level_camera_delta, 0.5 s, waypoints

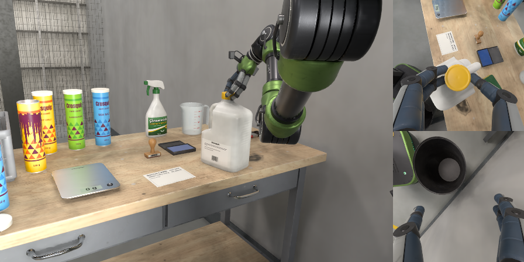R 739 573 894, 0 100 0, 22 0 97, 126, tips 0 -75 146, 12 74 147, -12 74 147. L 119 168 1087, -53 84 -12, -21 1 98, 39, tips 0 28 144, 12 -28 146, -12 -29 146. Camera 1318, 1 27 96, 100 -3 0

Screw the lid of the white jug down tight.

R500500500500500500500 L501503498500552500485t500470487i500525492m500526492
